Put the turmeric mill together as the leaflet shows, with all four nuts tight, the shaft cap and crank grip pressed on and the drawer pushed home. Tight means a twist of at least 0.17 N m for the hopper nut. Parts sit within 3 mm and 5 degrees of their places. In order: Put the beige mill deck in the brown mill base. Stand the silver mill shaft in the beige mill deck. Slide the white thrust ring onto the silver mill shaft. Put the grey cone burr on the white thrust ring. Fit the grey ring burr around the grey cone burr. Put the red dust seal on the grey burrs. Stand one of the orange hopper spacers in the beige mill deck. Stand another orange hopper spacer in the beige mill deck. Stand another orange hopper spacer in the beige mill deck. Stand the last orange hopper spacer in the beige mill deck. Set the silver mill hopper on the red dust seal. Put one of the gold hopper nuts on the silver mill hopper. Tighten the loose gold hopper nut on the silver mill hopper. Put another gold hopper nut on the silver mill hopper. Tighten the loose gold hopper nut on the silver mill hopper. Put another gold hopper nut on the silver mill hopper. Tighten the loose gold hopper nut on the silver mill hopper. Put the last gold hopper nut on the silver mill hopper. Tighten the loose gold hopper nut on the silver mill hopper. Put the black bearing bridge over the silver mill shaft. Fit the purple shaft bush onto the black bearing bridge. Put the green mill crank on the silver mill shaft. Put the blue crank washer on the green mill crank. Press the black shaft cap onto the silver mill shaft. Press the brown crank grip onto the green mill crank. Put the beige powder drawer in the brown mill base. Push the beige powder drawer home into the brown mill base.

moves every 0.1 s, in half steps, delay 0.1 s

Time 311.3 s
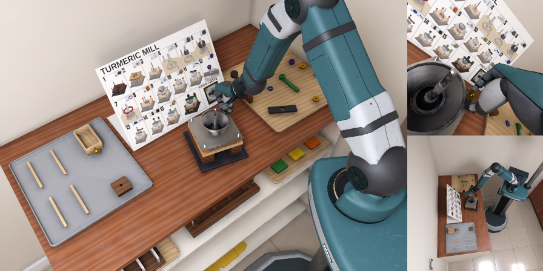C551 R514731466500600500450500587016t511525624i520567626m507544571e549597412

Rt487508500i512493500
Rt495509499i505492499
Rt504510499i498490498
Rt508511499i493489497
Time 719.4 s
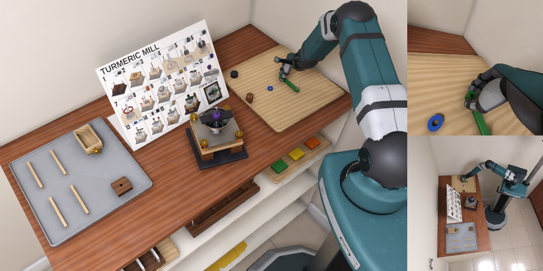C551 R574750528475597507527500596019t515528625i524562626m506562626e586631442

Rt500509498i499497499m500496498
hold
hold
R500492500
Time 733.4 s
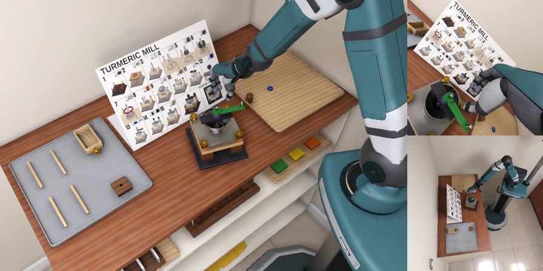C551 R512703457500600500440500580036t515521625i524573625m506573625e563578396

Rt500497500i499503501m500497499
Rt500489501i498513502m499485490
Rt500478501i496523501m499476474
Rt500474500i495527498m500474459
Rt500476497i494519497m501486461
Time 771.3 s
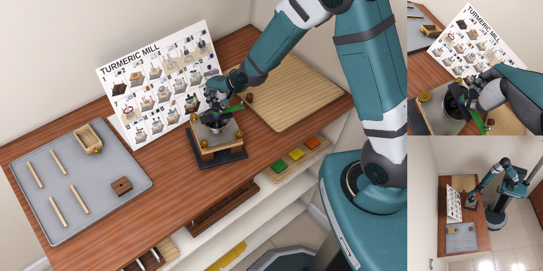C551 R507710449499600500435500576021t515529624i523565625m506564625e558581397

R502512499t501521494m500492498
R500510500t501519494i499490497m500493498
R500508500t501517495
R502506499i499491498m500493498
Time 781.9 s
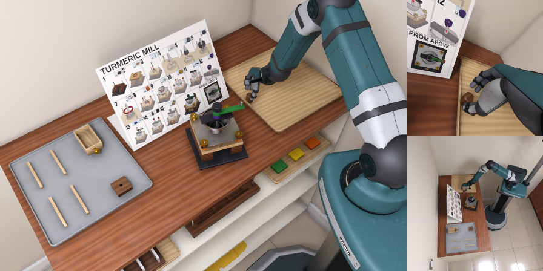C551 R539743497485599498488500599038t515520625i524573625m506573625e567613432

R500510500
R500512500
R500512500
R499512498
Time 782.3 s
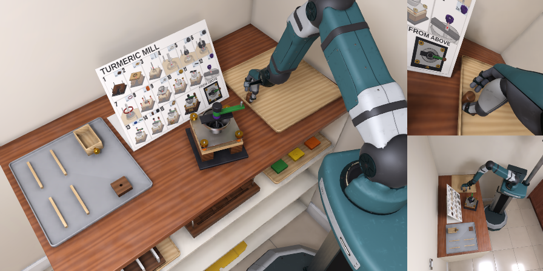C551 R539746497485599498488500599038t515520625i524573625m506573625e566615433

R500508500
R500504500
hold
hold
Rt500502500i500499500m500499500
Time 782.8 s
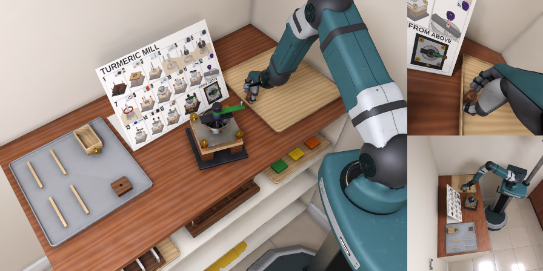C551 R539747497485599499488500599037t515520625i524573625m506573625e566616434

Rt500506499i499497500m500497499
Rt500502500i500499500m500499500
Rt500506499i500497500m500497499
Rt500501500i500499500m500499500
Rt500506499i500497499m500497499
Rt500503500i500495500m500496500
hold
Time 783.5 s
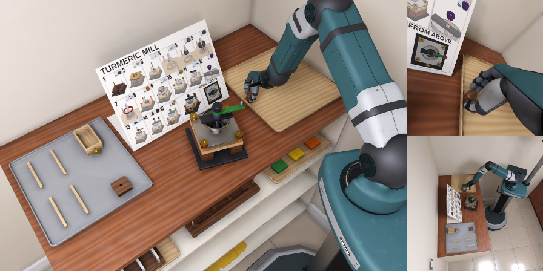C551 R539747497485599499488500599025t515528624i524568625m506568624e566616434

Rt500502501m500497501
Rt500503500i500495500m500496500
Ri500495500m500496500
Rt500499500i500499500m500495500
Rt500503499i499499499m500499500
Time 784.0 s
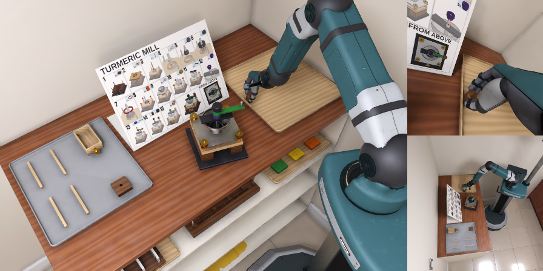C551 R539747497485599499488500599020t516529624i524564626m506564625e566616434

Rt500508498i499497499m500499499
R500502500t501510498
Rm500498499
Rt500508498i499496499m500497499
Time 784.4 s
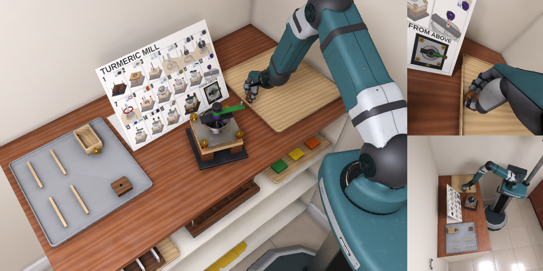C551 R539747497485599499488500599019t516530624i524564626m506564625e566616434

Ri499495499m500496499
hold
R500498500
R500490500t501509498
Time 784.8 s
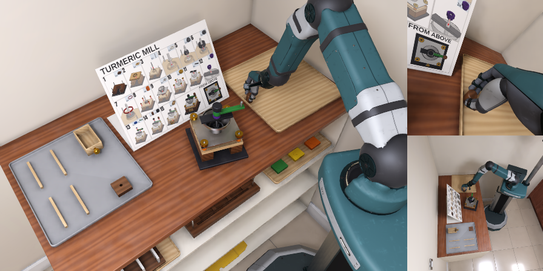C551 R539747497485599499488500599019t515530624i524564626m506564625e566616434

R500480500
R500468500501502502500
R499456498i500494498m500496498
R497444495
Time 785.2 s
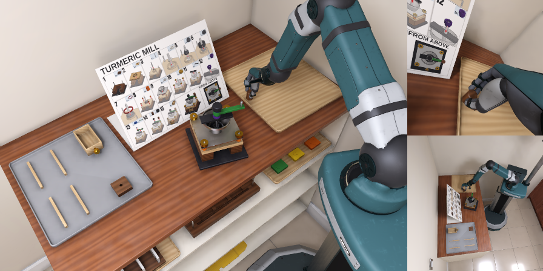C551 R539740497484599499489499599018t515531624i524564626m506564625e567611431

R496434491
R496424487t501510497
R495420485500498500500
R494420483t501511497m500495499
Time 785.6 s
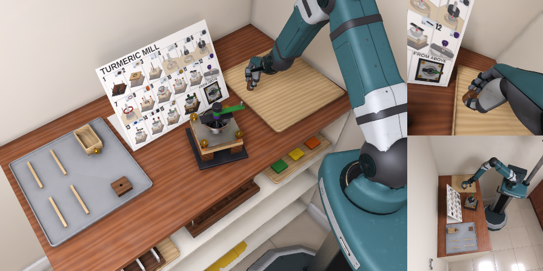C551 R539725495484599499489499599018t515531624i525563625m506564625e569599424

R493422477500498500500
R489428463500496500500m500495498
R484440450500494500500
R480454436499492498500
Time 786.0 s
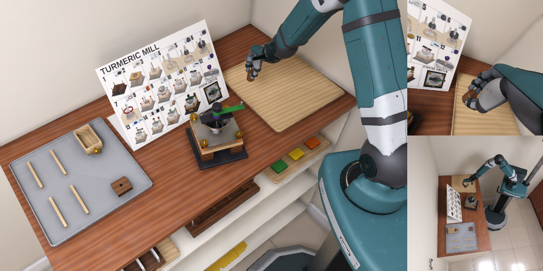C551 R537710487483599499486498599018t516531624i525563625m506564625e571587413

R476464429497490499500
R475468427497490499500
R474472430500488500500
R475480432500488500500
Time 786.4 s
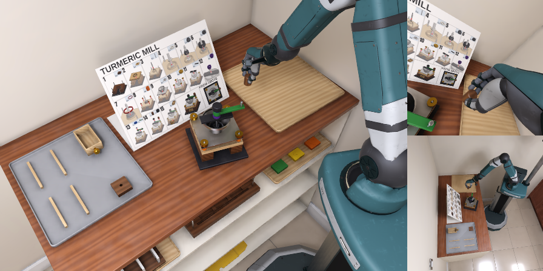C551 R532703472484599498478499598018t516531624i525563625m506564625e571579401

R478490437498490501500
R481498447498492501500
R485506456498492501500
R487508464500494500500
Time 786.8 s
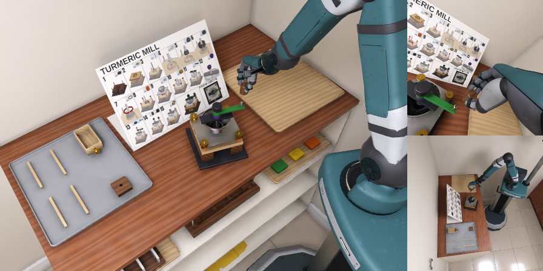C551 R529702461484599497472499596018t516531624i525563625m506564625e571576396

R488508472500494500500
R493506481
R496506488497498499500
hold
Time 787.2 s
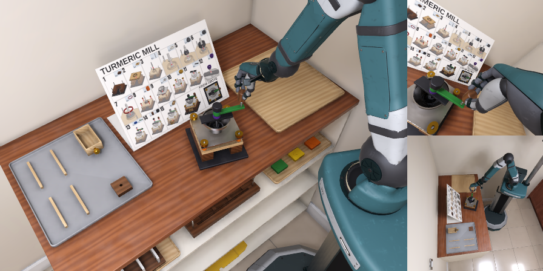C551 R527703457484599496469499595018t516531624i525563625m506564625e570576395

hold
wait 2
R500502500
R500504500
R501504502
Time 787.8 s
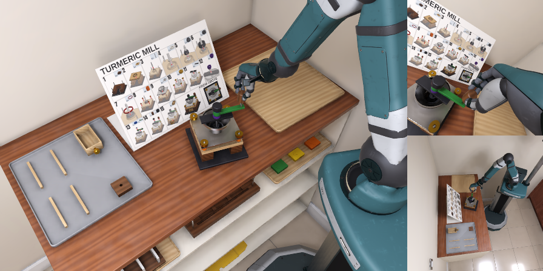C551 R527704457484599495469500595018t516531624i525563625m506564625e570576395

R503504501
hold
R500502500501500502500
R500502500
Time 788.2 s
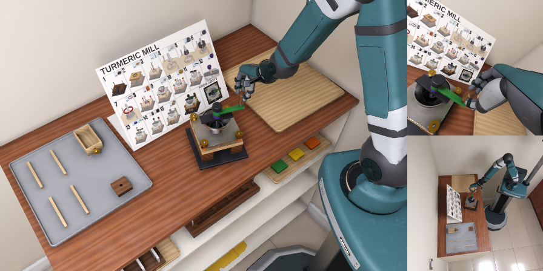C551 R527704457484599496469499595018t516531624i525563625m506564625e569576396

R500502500500500500500
R500502500
R500502500
R500502500
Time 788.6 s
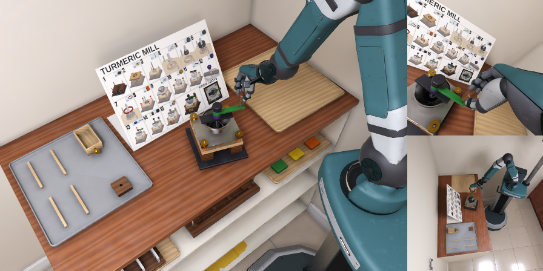C551 R527705457484599496469499595018t516531624i525563625m506564625e569576396

R500502500
R500502500
R500502500t502511497i498494498
R500502500
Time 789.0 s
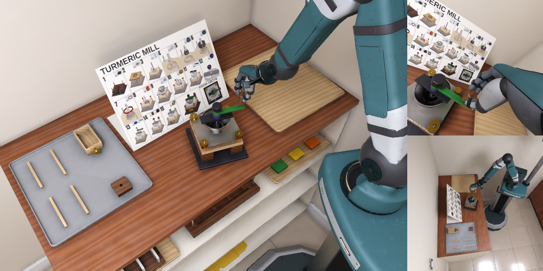C551 R527705457484599496469499595018t516531624i525563625m506564625e569577397

R500504500
R500504500
R500504500
R499504498
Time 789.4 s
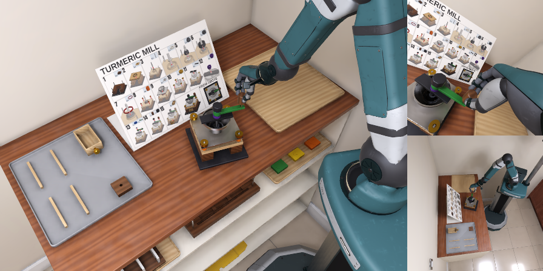C551 R527706457484599496469499595018t516531624i524564625m506563625e569577397

R499506498
R500504500
R500504500
hold
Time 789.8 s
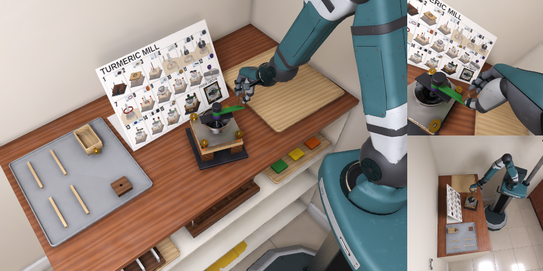C551 R527707457484599496469499595018t516531624i524564625m506563625e568578398

R500502500
R500504500
hold
R500504500
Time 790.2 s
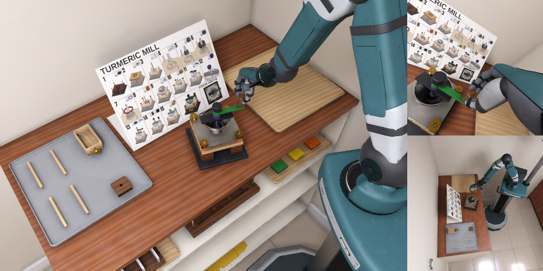C551 R527708457484599496469499595018t516531624i524564625m506563625e568578398

hold
R500504500
R500504500
R500504500
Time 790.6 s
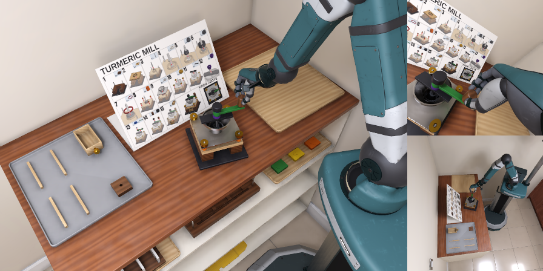C551 R527708457484599496469499595018t516531624i524564625m506563625e568578399

R500504500
R500504500t500511497m500496499
hold
R500504500
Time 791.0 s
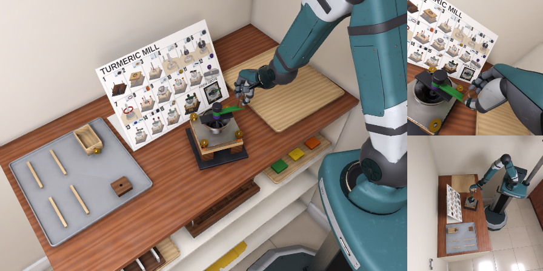C551 R527709457484599496469499595018t516531624i524564625m506564625e567579400

hold
hold
hold
hold
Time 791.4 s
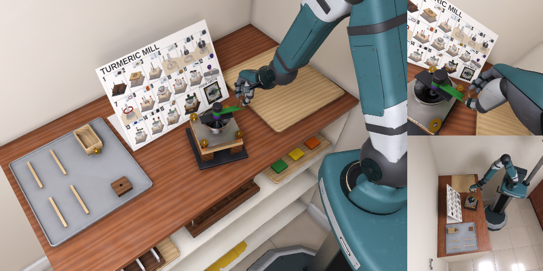C551 R527710457484599496469499595018t516531624i524563625m506564625e567579400

Rt501515495i499492498m500493497
R499500498t501518494i499491497m500492497
R500500496t501519494i499490497m500491497
Ri498490497
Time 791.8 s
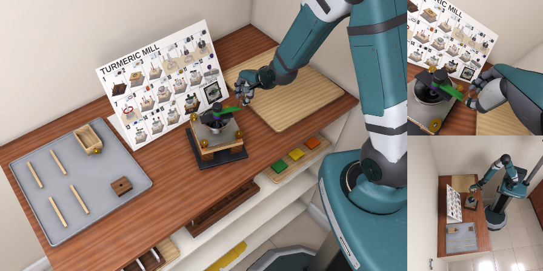C551 R527710456484599496469499595017t515531624i524563625m507564625e567579400

R500502496t502518494
Rm499491496
hold
R499502498
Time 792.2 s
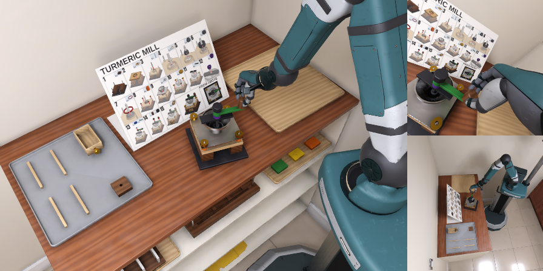C551 R528710456484599496469499595017t515531624i524563625m506564625e567579400

R499504498
hold
R498504501
R498504501
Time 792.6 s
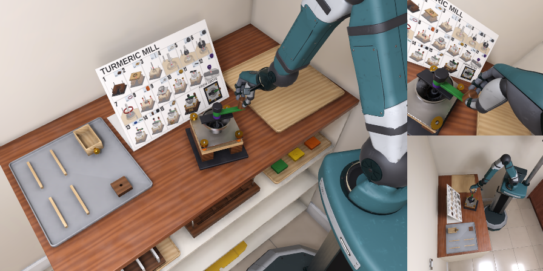C551 R528710456484599496469499595017t515531624i524563625m506563625e567579400

R500506500
hold
hold
R497506499
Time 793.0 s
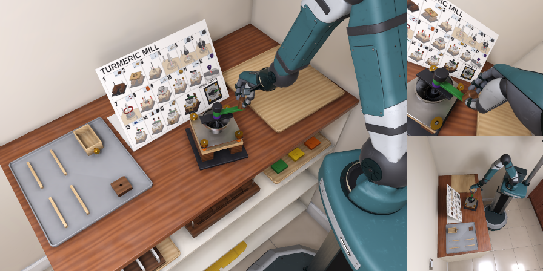C551 R528710456484599496469499595017t515531624i524563625m506563625e567579400

hold
R499508498
hold
R499508498
R497508499
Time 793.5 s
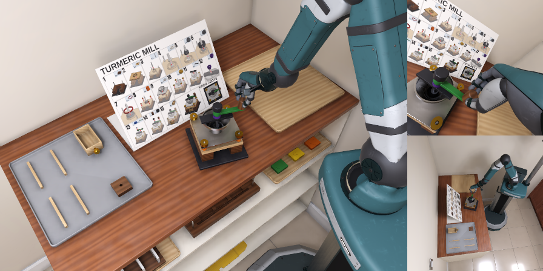C551 R528711456484599496469499595017t515531624i524563625m506564625e567579400

hold
R497508499
hold
hold
R497508499
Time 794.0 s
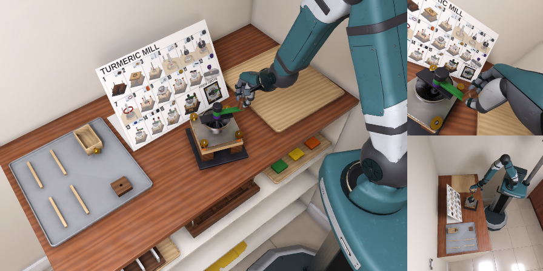C551 R528711456484599496469499595017t515532624i524563625m506564625e567580401

Rt502516495i499492498m500492497
R497504499t502514496m500493498
R497502499t502513496i499493498
R497500499t502512497
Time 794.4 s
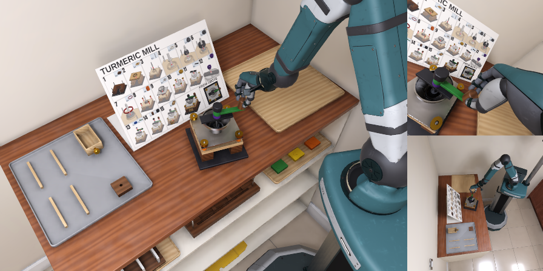C551 R528711456484599496469499595017t515532624i524563625m506564625e567579400

R499498498
R499498498t502511497i499494498m500494497
R499498498m500494498
hold
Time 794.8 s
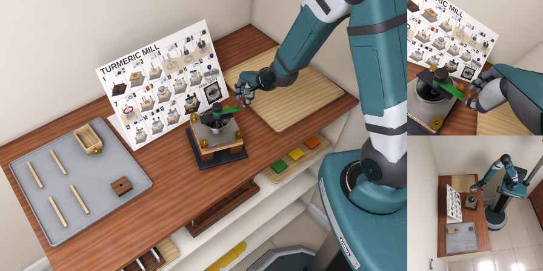C551 R528710456484599496469499595017t515531624i524563625m506563625e567579400

Rm500495498
hold
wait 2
R500498500
hold
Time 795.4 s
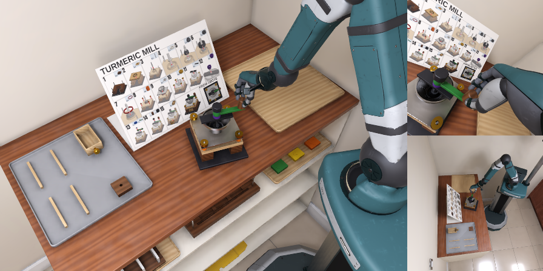C551 R528710456484599496469499595017t516531624i524563625m506563625e567579399

R500498500
R500498500
R498496501
hold
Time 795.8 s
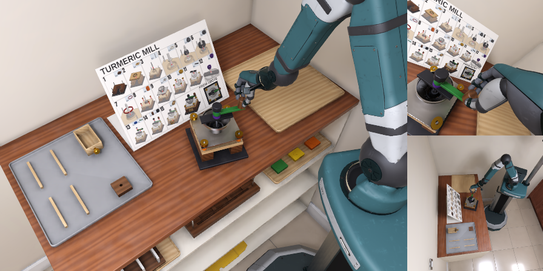C551 R528709456484599496469499595017t516531624i524563625m506563625e567578399

R500496500
R500496500
R500496500
R500496500
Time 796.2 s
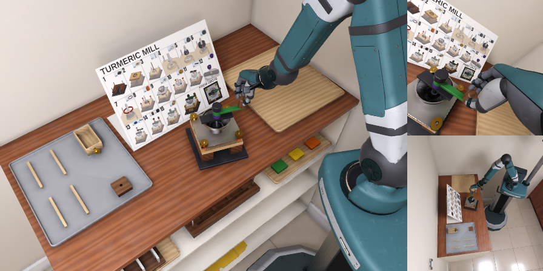C551 R528708456484599496469499595017t516531624i524563625m506563625e568578399

hold
R500498500
R500496500
hold
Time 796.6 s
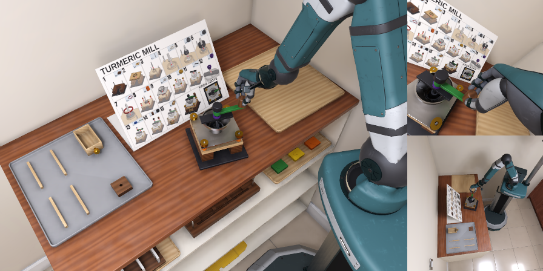C551 R528708456484599496469499595017t516531624i524563625m506563625e568578398

hold
hold
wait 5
R499502498
R500504500
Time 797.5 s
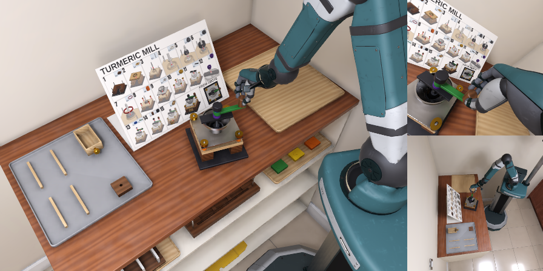C551 R528708456484599496469499595017t516531624i525563625m506563625e568578398

R500506500
R500508500
R499506498
R499504498t500508498i499495499m501496499
